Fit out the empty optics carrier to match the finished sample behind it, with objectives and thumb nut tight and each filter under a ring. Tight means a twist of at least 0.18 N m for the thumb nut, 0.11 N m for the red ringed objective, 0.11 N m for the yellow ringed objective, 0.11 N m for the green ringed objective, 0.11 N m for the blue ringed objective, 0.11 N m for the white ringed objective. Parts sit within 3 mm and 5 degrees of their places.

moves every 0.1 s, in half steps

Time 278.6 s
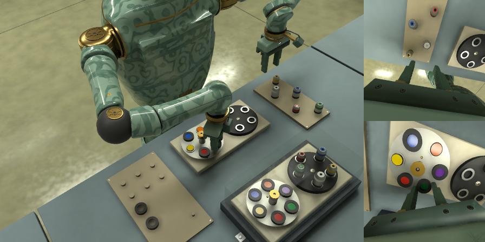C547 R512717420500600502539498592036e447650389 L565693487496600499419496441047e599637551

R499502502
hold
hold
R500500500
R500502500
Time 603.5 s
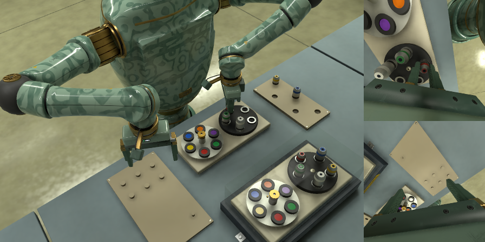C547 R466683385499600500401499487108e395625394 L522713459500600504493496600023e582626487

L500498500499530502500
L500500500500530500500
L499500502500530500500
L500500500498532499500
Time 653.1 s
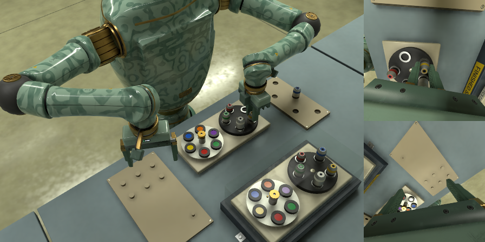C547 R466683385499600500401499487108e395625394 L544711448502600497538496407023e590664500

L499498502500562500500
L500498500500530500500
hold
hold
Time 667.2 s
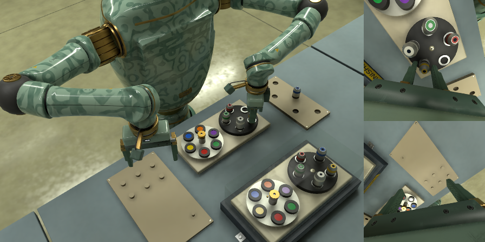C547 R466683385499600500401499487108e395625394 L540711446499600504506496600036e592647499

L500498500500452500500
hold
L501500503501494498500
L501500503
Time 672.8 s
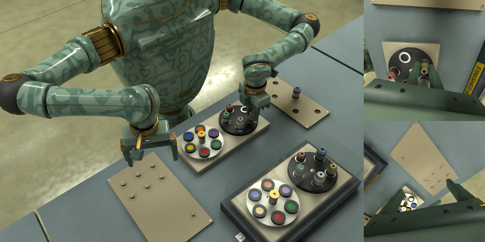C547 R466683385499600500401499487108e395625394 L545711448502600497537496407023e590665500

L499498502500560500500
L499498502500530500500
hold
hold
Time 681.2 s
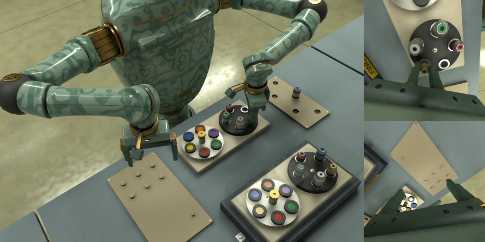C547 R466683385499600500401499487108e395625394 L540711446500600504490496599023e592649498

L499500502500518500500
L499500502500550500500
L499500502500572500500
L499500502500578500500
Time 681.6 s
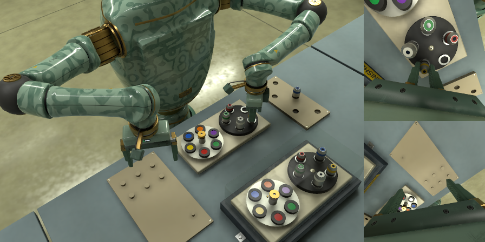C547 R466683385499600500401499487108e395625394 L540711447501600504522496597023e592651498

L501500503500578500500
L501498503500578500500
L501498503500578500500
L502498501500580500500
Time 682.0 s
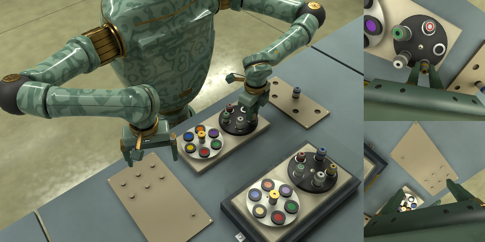C547 R466683385499600500401499487108e395625394 L540711448503600502573496568023e592654499

L500498500500580500500
L500498500499578502500
L500498500499578502500
L502498501500580500500
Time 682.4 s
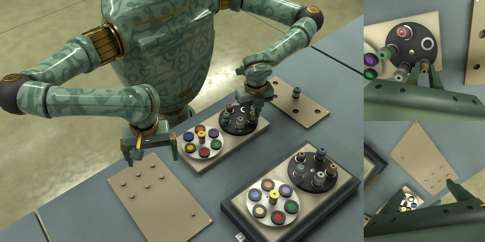C547 R466683385499600500401499487108e395625394 L541711449504600500599496515023e592658500

L499498502500580500500
L499498502499578502500
L499498502499578502500
L499498502500580500500
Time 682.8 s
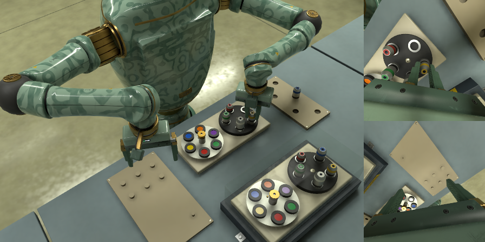C547 R466683385499600500401499487108e395625394 L543711449503600498590496457023e591662500

L499498502500578500500
L499498502499578502500
L499498502499580502500
L499498502500580500500
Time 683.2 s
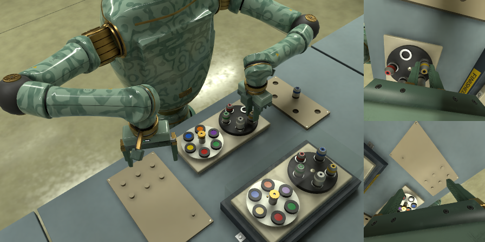C547 R466683385499600500401499487108e395625394 L544711449501600496550496414023e590666501

L499498502500580500500
L499498502500560500500
L499498502500528500500
hold
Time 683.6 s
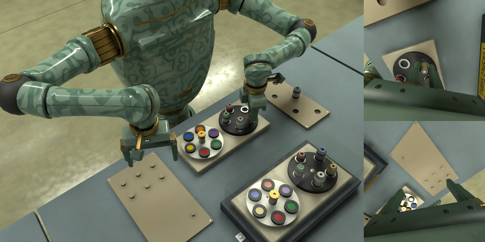C547 R466683385499600500401499487108e395625394 L545711448499600496510496401023e589671501

hold
L499498502500500500514
hold
hold
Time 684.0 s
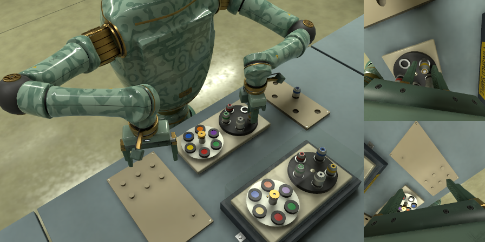C547 R466683385499600500401499487108e395625394 L545711448499600496509496401037e588671501

hold
hold
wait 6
L500500500500486500500
L500500500500462500500
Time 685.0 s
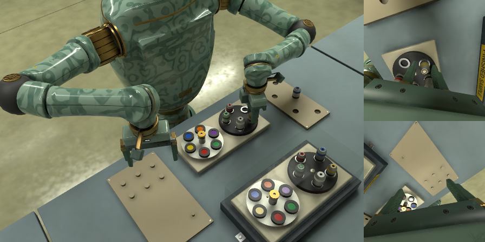C547 R466683385499600500401499487108e395625394 L545711448500600496518496402037e589671501

L500498500500444500500
L499498502500438500500
L499500502500438500500
L499500502500440500500
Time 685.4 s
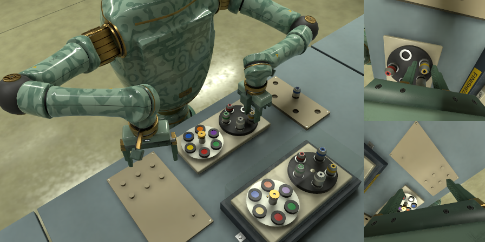C547 R466683385499600500401499487108e395625394 L544711449502600497560496420037e590667501

L500498500500440500500
L499498502500440500500
L499498502500438500500
L500500500500438500500
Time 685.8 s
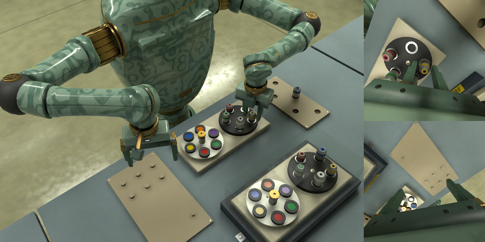C547 R466683385499600500401499487108e395625394 L543711449503600498589496455037e591663500

L500500500500440500500
L500498500500440500500
L499498502500440500500
L499498502500440500500
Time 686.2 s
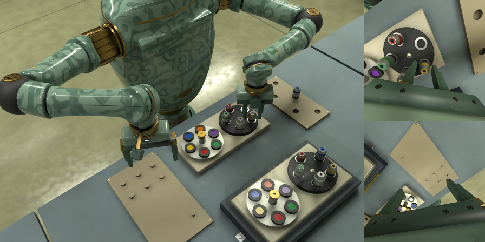C547 R466683385499600500401499487108e395625394 L542711449504600499600496500037e591660500

L499500502500438500500
L500500500500438500500
L500500500500440500500
L500498500500440500500
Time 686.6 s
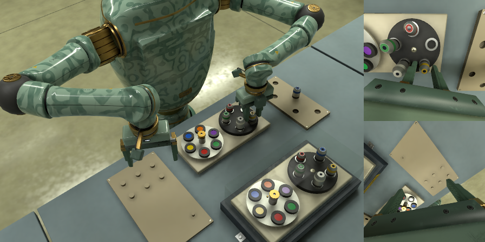C547 R466683385499600500401499487108e395625394 L541711449503600501590496544037e592656499

L499498502500438500500
L500498500500438500500
L500500500500440500500
L500498500500440500500
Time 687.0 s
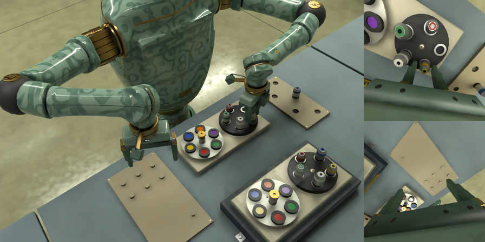C547 R466683385499600500401499487108e395625394 L540711448503600502560496580037e592653499

L499498502500440500500
L499498502500438500500
L499500502500440500500
L499500502502440501500
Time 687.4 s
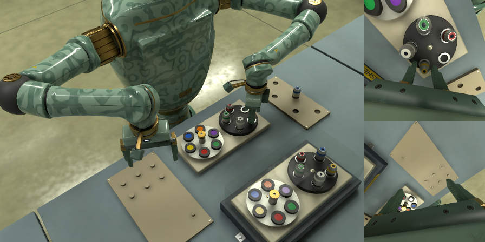C547 R466683385499600500401499487108e395625394 L540711447501600503518496598037e592650499

L499498502502440501500
L500498500500452500500
hold
L500500500500496500500
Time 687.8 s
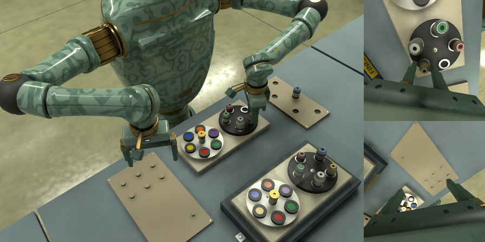C547 R466683385499600500401499487108e395625394 L540711446500600504490496599037e592647498

hold
L499498502500500500500
hold
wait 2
L500500500500500500493
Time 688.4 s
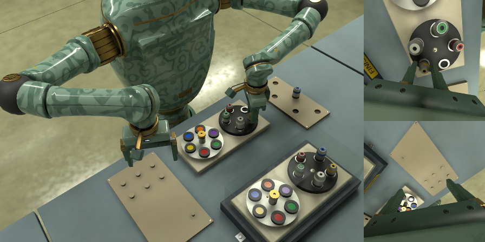C547 R466683385499600500401499487108e395625394 L540711446500600504490496599037e592647498

hold
L499500502500500500493
hold
L499500502500500500493
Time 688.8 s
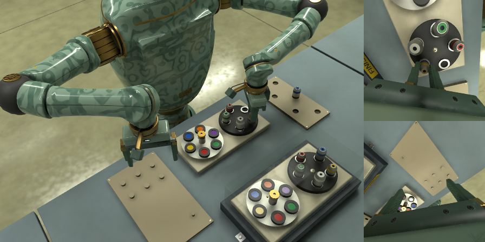C547 R466683385499600500401499487108e395625394 L540711446500600504490496599023e592647498

hold
hold
hold
hold
hold
hold
hold
L500498500
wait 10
L499498502500518500500
L500498500500550500500
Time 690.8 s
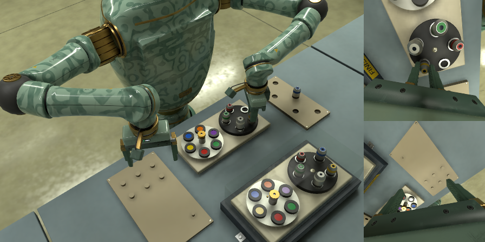C547 R466683385499600500401499487108e395625394 L540711446500600504496496600023e592648498

L500498500500572500500
L499498502500578500500
L499498502500578500500
L499498502500578500500
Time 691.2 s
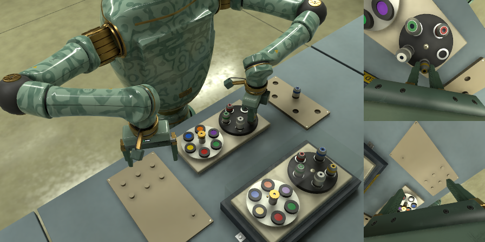C547 R466683385499600500401499487108e395625394 L540711447502600503550496587023e592651499

L499498502500578500500
L499498502500580500500
L499498502500580500500
L499498502500578500500
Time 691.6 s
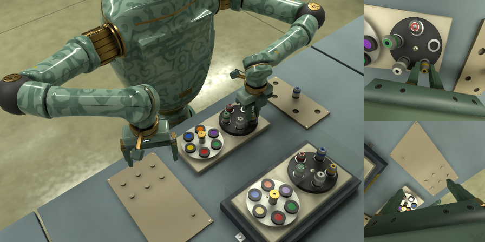C547 R466683385499600500401499487108e395625394 L541711449504600502590496543023e592655499

L499498502500578500500
L499498502499580502500
L499498502499580502500
L499498502500578500500
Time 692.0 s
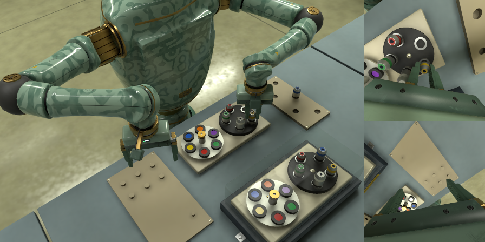C547 R466683385499600500401499487108e395625394 L542711449504600499599496485023e591659500

L499498502500578500500
L499498502500578500500
L499498502500578500500
L499498502499580502500
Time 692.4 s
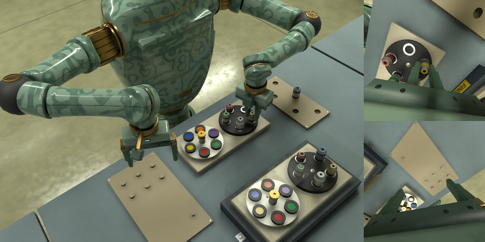C547 R466683385499600500401499487108e395625394 L543711449503600497574496432023e591663500

L499498502500580500500
L499498502500578500500
L497498501500578500500
L499498502500560500500
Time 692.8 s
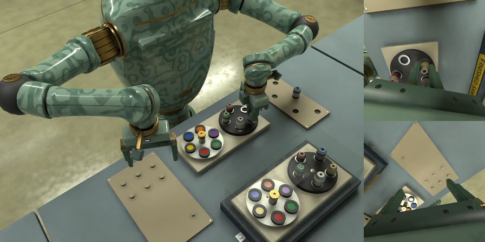C547 R466683385499600500401499487108e395625394 L545711448500600496523496403023e590667501

L500498500500530500500
hold
hold
hold
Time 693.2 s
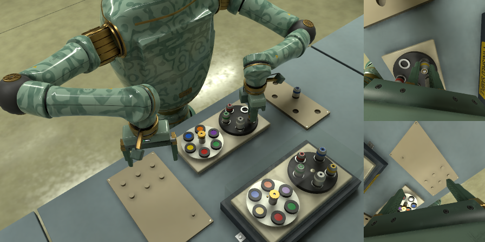C547 R466683385499600500401499487108e395625394 L545711448500600496509496400023e588671501

L500498500500498500515e493518503
L500498500499500502513e493518503
L499500502
L499500502500500500500
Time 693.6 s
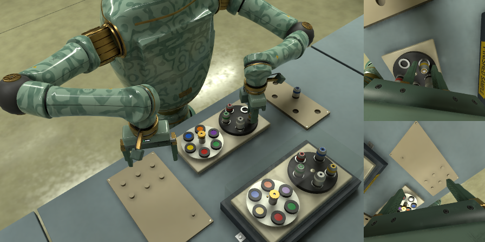C547 R466683385499600500401499487108e395625394 L545711448499600496509496400036e588673501

hold
hold
hold
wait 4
L499500502500500500493
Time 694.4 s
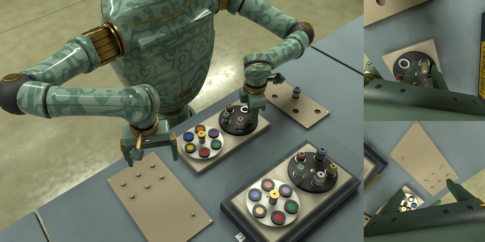C547 R466683385499600500401499487108e395625394 L545711448499600496509496401036e588673501

hold
L500500500500500500493
hold
L500498500500500500493
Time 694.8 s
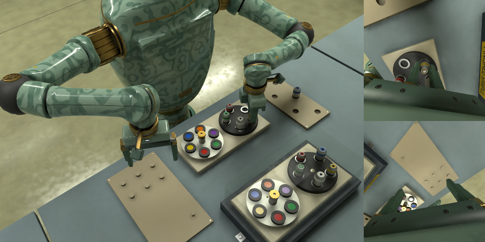C547 R466683385499600500401499487108e395625394 L545711448499600496509496401023e588673501

hold
L500498500500500500493
L500498500500500500504
hold
hold
hold
hold
hold
hold
L499498502
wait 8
L499498502500500500515
L499498502500500500513
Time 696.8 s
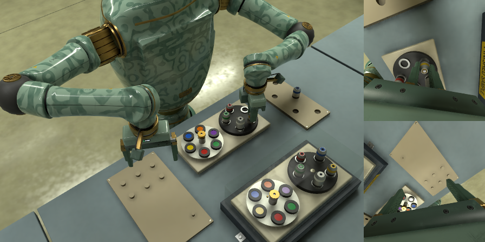C547 R466683385499600500401499487108e395625394 L545711448499600496509496401028e588673501

hold
L500500500
hold
hold
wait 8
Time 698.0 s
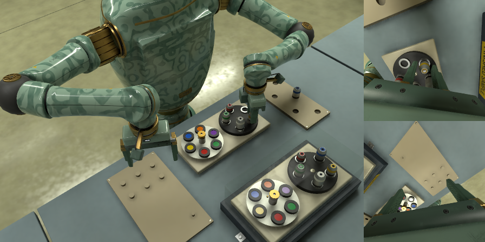C547 R466683385499600500401499487108e395625394 L545711448499600496509496401036e588673501

L499500502500486500500
L499500502500462500500
L502498501500444500500
L502498501500438500500
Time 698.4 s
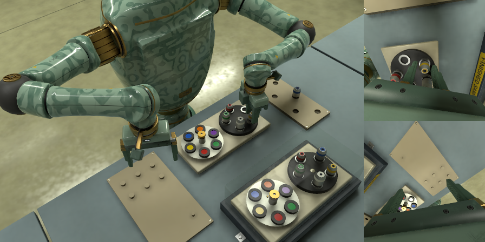C547 R466683385499600500401499487108e395625394 L544711448500600496534496406036e588671501

L500498500500438500500
L499500502500440500500
L500498500500440500500
L500498500500440500500
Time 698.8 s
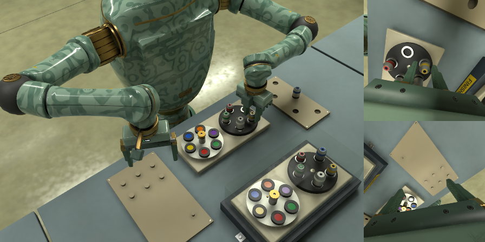C547 R466683385499600500401499487108e395625394 L543711449502600497572496431036e590667501

L500498500500438500500
L499500502500438500500
L499500502498440499500
L499498502498440499500
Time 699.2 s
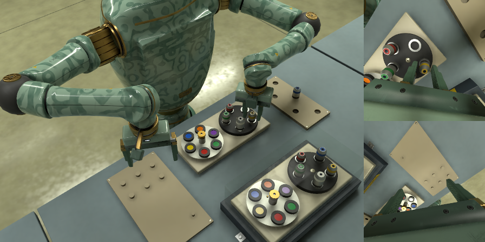C547 R466683385499600500401499487108e395625394 L542711449504600498596496471036e591663500

L500498500500440500500
L500498500500440500500
L500500500500438500500
L499500502500438500500
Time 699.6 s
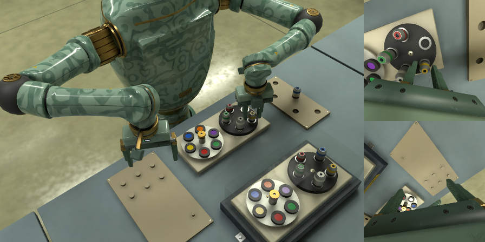C547 R466683385499600500401499487108e395625394 L541711449504600500598496517036e591660500

L499498502500440500500
L500498500500440500500
L500500500500438500500
L499500502500440500500
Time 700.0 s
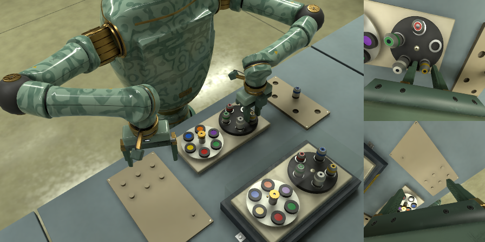C547 R466683385499600500401499487108e395625394 L540711448504600502580496559036e592656499

L499498502500440500500
L499498502500438500500
L499498502500438500500
L500498500500440500500
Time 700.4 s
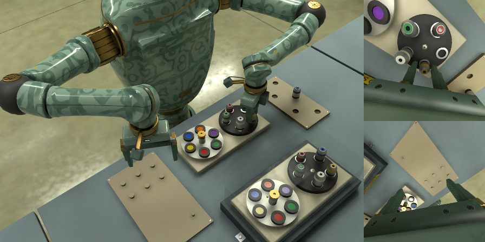C547 R466683385499600500401499487108e395625394 L539711447503600503545496589036e592652499

L500500500500440500500
L500500500500440500500
L501498503500440500500
L499498502500452500500
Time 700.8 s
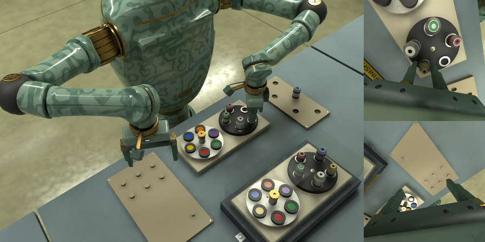C547 R466683385499600500401499487108e395625394 L540711446501600504501496600036e592649498

L500498500500478500500
hold
L499500502500500500500
L499500502
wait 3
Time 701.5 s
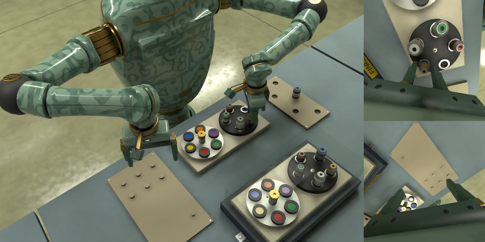C547 R466683385499600500401499487108e395625394 L540711446501600504491496599036e592648498

L500500500500500500493
hold
L499498502500500500493
L499498502
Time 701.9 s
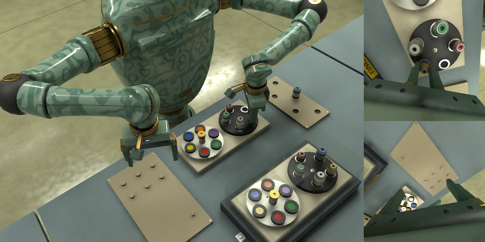C547 R466683385499600500401499487108e395625394 L540711446501600504491496599023e592648498

L499498502500500500493
hold
hold
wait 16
L499498502500508500500
